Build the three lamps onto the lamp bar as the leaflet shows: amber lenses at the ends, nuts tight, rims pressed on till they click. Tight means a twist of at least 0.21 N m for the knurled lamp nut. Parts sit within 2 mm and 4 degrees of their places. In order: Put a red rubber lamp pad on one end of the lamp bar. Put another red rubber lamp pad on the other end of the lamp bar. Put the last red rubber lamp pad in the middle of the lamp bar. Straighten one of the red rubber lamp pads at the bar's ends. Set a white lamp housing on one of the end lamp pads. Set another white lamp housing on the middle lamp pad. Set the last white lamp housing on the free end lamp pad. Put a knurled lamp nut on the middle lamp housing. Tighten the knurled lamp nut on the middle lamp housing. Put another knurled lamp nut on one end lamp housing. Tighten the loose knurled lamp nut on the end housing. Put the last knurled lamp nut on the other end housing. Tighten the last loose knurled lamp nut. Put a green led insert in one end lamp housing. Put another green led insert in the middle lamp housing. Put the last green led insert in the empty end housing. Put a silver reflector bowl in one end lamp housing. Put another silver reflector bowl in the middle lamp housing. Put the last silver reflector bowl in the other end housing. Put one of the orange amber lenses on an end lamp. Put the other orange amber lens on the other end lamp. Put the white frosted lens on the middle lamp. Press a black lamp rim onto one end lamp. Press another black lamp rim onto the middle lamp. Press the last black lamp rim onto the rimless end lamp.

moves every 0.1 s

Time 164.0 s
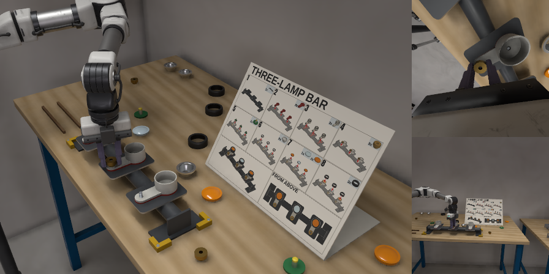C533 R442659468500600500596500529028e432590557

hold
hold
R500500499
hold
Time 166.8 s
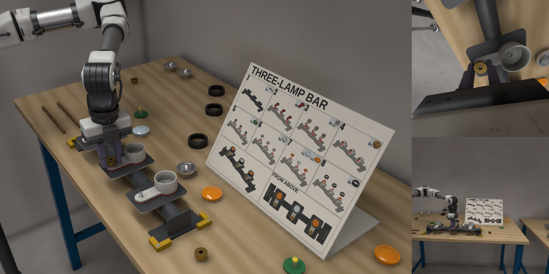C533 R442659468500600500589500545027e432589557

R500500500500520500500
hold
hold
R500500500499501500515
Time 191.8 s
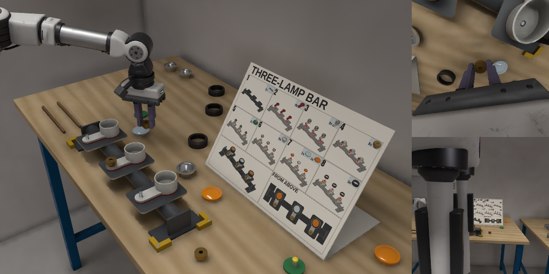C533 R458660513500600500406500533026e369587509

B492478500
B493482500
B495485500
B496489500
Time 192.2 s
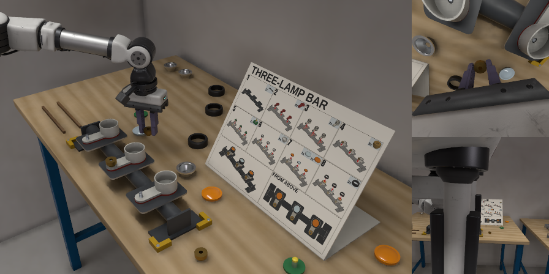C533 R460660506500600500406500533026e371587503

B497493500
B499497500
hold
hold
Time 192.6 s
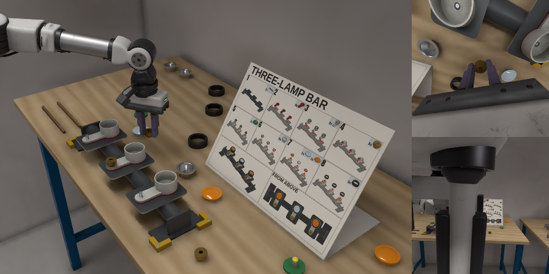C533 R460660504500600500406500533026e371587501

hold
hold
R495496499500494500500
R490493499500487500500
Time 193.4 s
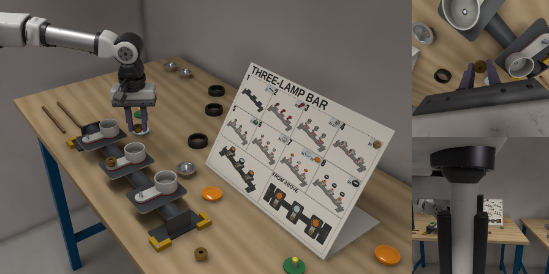C533 R452655503501600500400501493026e362582499

R478488498500464501500
R478489498500464501500
R478489497499464500500
R478490497500464500500
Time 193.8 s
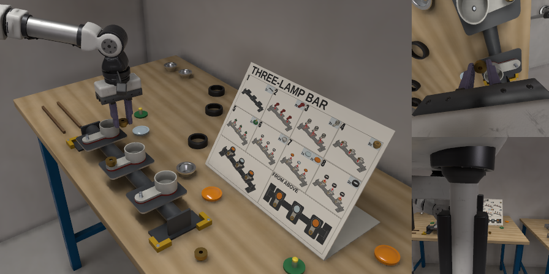C533 R442650502500600500418500442026e353576495

R477491497500464500500
R476492497499464501500
R474494497499465501500
R473496497500465500500
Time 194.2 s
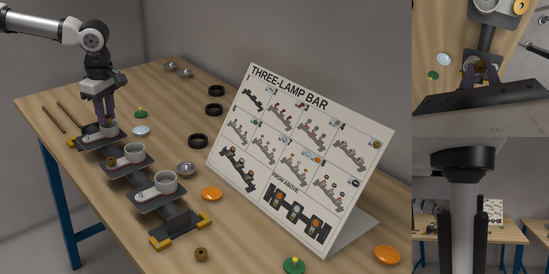C533 R430647500500600500466500406026e341569487

R472500497500467500500e473503486
R474505497500471500500e474513489
R480511498500477501500e481513493
R486515498500483501500e488506495
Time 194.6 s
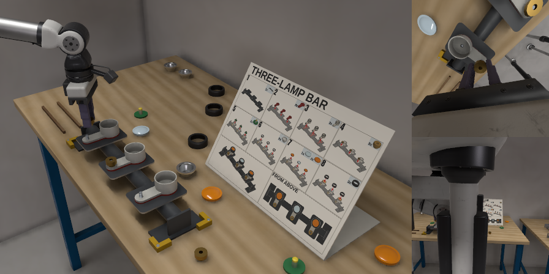C533 R421649499500600500502500400026e333573484

R493515499500490500500
R497512499
R500507500
R500502500500500500500
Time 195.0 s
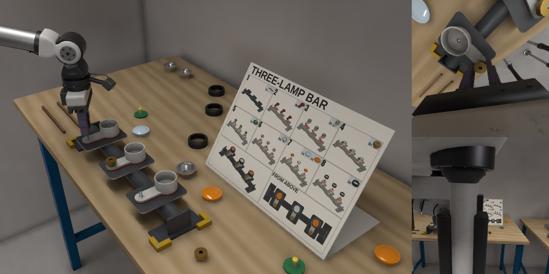C533 R419654499500600500511500401026e332575483

hold
hold
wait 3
R500500501
hold
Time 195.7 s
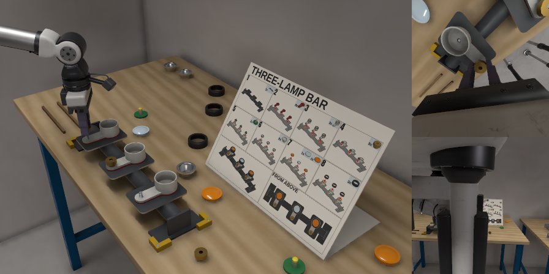C533 R419654499500600500511500401026e332575483

hold
hold
R500500501
R499501502
R499503501
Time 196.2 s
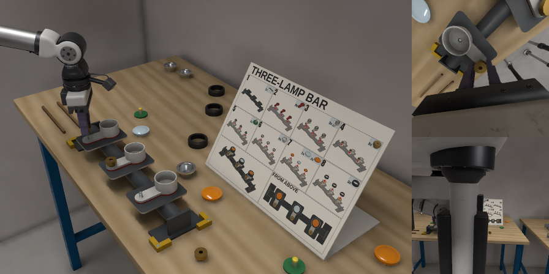C533 R419654500500600500511500401026e332575483

R500504500
R500505500
R500507500
R500507500
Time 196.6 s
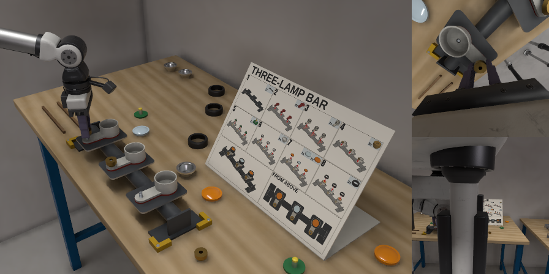C533 R419657499500600500511500401026e332576484

R500507501
R500504501
hold
hold
R500501501500523500500
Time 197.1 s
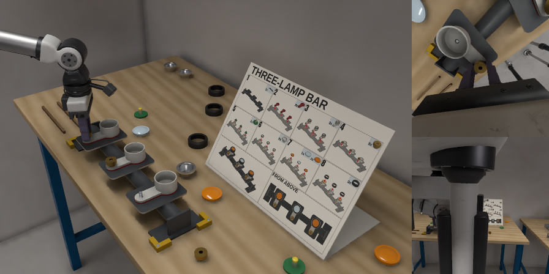C533 R419658499500600500507500400026e332577484

R501501501500547500500
R501500501501556499500
R501500501501557499500
R501500500500557500500
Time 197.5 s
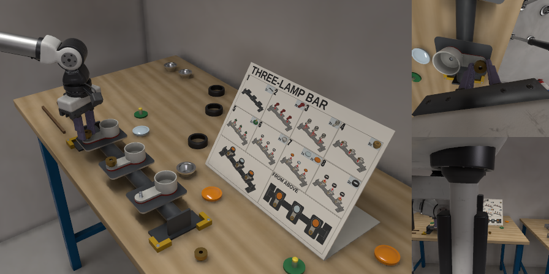C533 R419658499500600500440500420026e332579484

R501500500500556499500
R501500499501557499500
R501500499501557499500
R501500499500556499500
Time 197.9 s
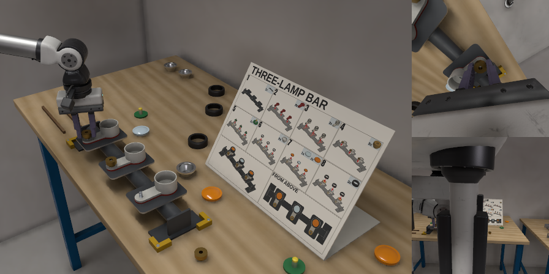C533 R419658499500600501400500493026e331582485

R501500498500556499500
R500500498500557499500
R500500498500557499500
R500500498500556500500
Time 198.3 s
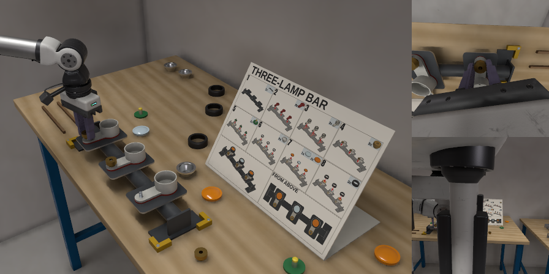C533 R419658499500600501429499570026e331584484

R499500498500552500500
R499500498500533500500
R499500498499512500500
hold
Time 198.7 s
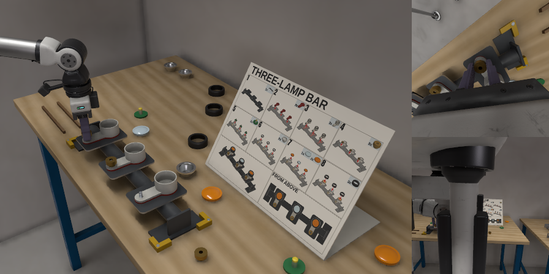C533 R419658499500600501472499596026e330585484

R499500498500500500500
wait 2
R499500498499499500514
R499500498499499500510
hold
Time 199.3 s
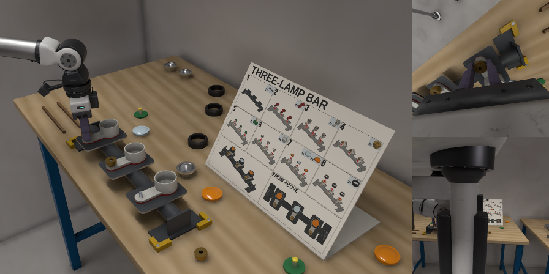C533 R419658499500600500472500596035e330585484

hold
R500500500500496500500
R501501501500477500500
R501500501500457500500
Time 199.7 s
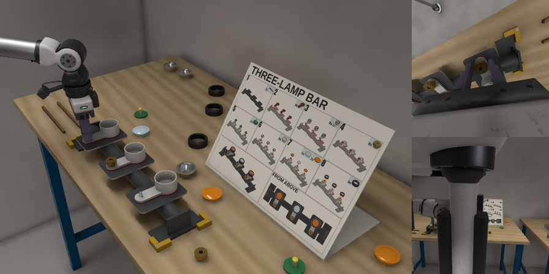C533 R419658499500600500450500587036e330585484

R500500501500447500500e501499500
R499500501499445500500
R500500500499445500500
R500500500499446501500
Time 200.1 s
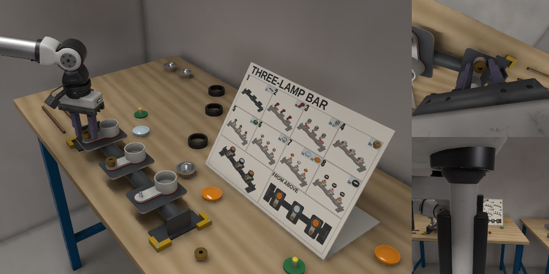C533 R419658499500600500403500523036e330583484

R500500500500446501500
R500500500500445500500
R500500500500445500500
R500500500500445500500
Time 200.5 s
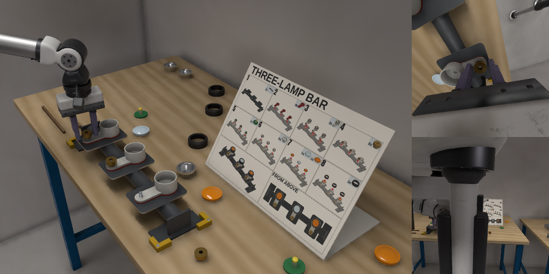C533 R419658499500600500417500444036e331580484

R500500500500446500500e501498500
R500500500499446500500
R500500500499445500500
R500500500500445500500
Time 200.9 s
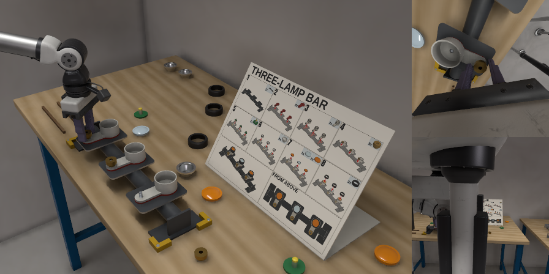C533 R419658499500600500485500401036e332579484

R500500499500446500500
R500500500500446500500
R500500500500445500500
R500500500500445500500
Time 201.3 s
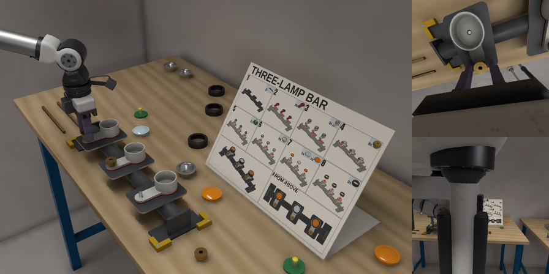C533 R419658499500600500562500422036e333575484

R500500500499446500500
R500500500499446500500
R500500500500445501500e503494500
R500500500500445501500
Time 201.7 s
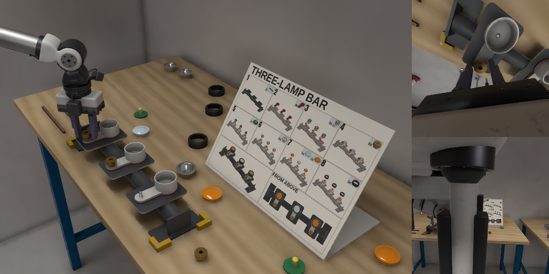C533 R419658499500600500600500492036e334572483

R500500500500445500500e501496499
R500500500500445500500e495507500
R500500500500446500500
R500500500499446500500e501498500
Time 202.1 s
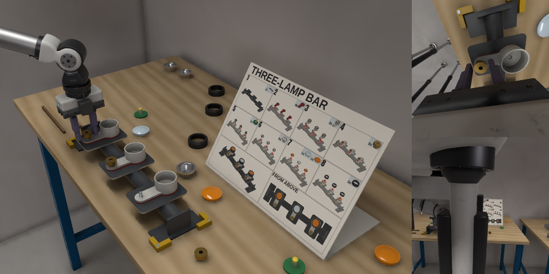C533 R419658499500600500574499567036e333572483

R500500500499445500500
R500500500500449500464
R500500500500468501500
hold
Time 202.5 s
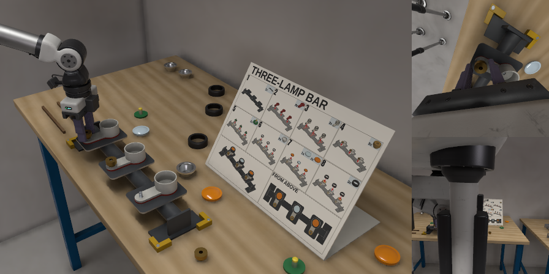C533 R419658499500600500523500597036e335569483

hold
hold
hold
R500500500500504500500
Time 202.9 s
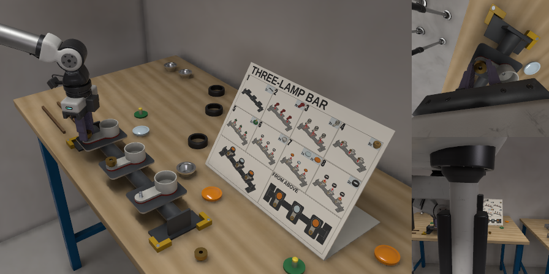C533 R419658499500600500524500597026e335569483

R500500500500523500500
R500500500500543499500
R500500500500553499500e495513501
R500500500500555500500
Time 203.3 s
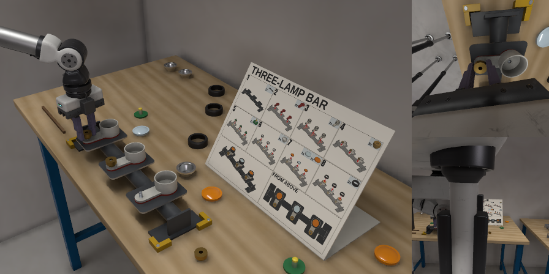C533 R419658499500600500577500564026e334572483

R500500500500555499500
R500500500501554499500
R500500500501554499500
R500500500500555499500
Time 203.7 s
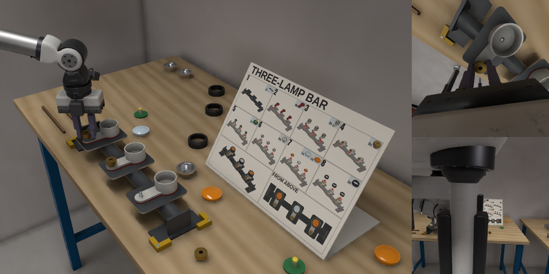C533 R419658499500600500599500487026e333575484

R500500500500555499500
R500500500500555499500
R500500500500555499500
R500500500500555499500
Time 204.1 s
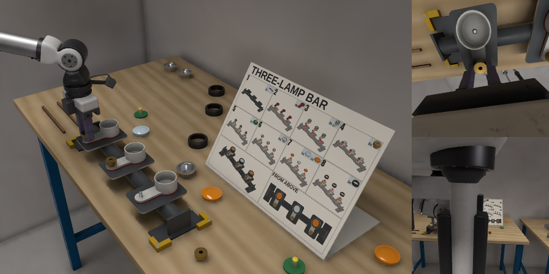C533 R419658499500600500558500418026e332578484

R500500500500555499500
R499500500500555499500e498510500
R499500500500555499500
R500500500500554500500
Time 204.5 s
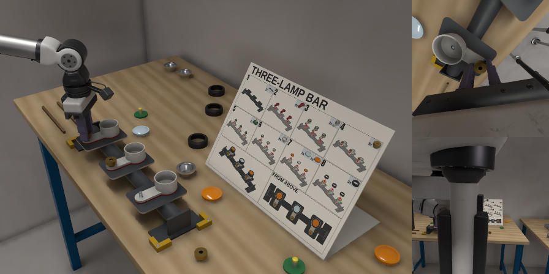C533 R419658499500600500479500402026e331582484

R500500500500554500500
R500500500500555500500
R499500500501555500500
R499500500501555499500
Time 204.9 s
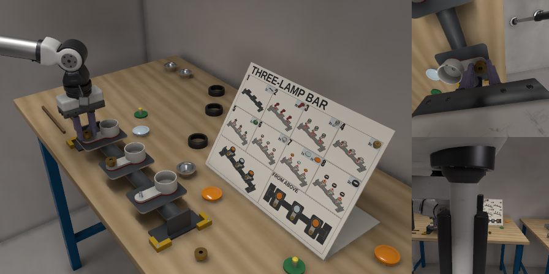C533 R419659499500600500414500449026e331583485

R500500500500555500500
R500500500500555500500
R500500500500555499500
R500500500500555500500
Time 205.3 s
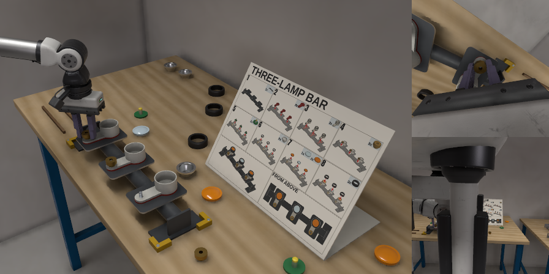C533 R419659499500600500404500529026e331585485

R500500500501555499500
R500500500501555499500
R500500500500555500500
R500500500500551500500e498505500
